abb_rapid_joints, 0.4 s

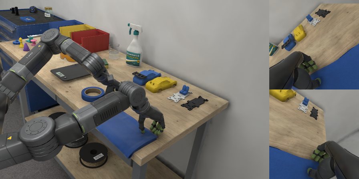R joints 120 -15 -82 23 -93 68 -168, 711 125 20, -4 3 -100, 87 49 -2, 28, tips 15 25 124, 21 68 125, 4 68 125, -13 69 122, -28 70 109. L joints -22 131 52 107 86 -84 89, 552 312 22, -4 -3 -100, -75 -65 5, 27, tips 15 -26 124, 21 -68 125, 4 -68 125, -13 -69 122, -28 -70 109. Torso joints 111. Camera 632 -619 595, 1 88 -47, 100 3 8
T_ROB_R: MoveAbsJ [120.4,-15.2,-82.3,23.2,-92.7,68.0,-168.3], vmax, fine, tool0;
T_ROB_R: g_MoveTo 28.2;
T_ROB_R: Set_thumb [14.6,25.2,124.4];
T_ROB_R: Set_index [21.0,68.4,125.1];
T_ROB_R: Set_middle [3.7,68.5,125.2];
T_ROB_R: Set_ring [-12.7,68.6,121.9];
T_ROB_R: Set_little [-27.8,70.5,109.3];
T_ROB_L: MoveAbsJ [-22.3,130.8,51.6,106.8,86.2,-84.3,89.3], vmax, fine, tool0;
T_ROB_L: g_MoveTo 27.2;
T_ROB_L: Set_thumb [15.2,-25.8,124.4];
T_ROB_L: Set_index [21.0,-67.9,125.5];
T_ROB_L: Set_middle [4.0,-68.1,125.3];
T_ROB_L: Set_ring [-12.5,-69.0,121.9];
T_ROB_L: Set_little [-27.8,-70.3,109.5];
Set_torso [110.7];

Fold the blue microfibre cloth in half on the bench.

T_ROB_R: MoveAbsJ [120.2,-15.4,-82.4,22.9,-92.7,67.8,-168.4], vmax, fine, tool0;
T_ROB_R: g_MoveTo 28.0;
T_ROB_R: Set_thumb [15.3,25.0,124.3];
T_ROB_R: Set_index [21.0,68.0,125.2];
T_ROB_R: Set_ring [-12.3,68.2,121.8];
T_ROB_R: Set_little [-27.7,69.9,109.3];
T_ROB_L: MoveAbsJ [-22.5,130.8,51.4,107.0,86.0,-84.1,89.6], vmax, fine, tool0;
T_ROB_L: g_MoveTo 27.4;
T_ROB_L: Set_thumb [15.2,-25.6,124.5];
T_ROB_L: Set_index [21.0,-68.1,125.5];
T_ROB_L: Set_middle [3.9,-68.1,124.9];
T_ROB_L: Set_ring [-12.5,-69.3,121.8];
T_ROB_L: Set_little [-27.7,-70.5,109.5];
